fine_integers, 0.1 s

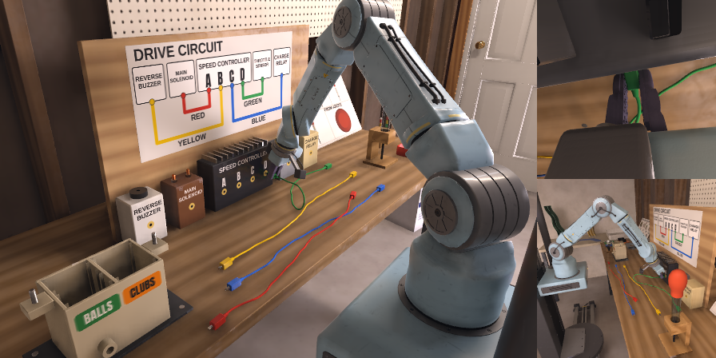R 639 -220 58, 42 0 -91, 0 -100 -1, 13. Camera -63 600 523, 60 -69 -41, -75 -66 0
63949,-22026,5780,-30630,51,-6779,1273

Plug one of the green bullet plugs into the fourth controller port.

64533,-22032,5779,-30665,29,-6875,45
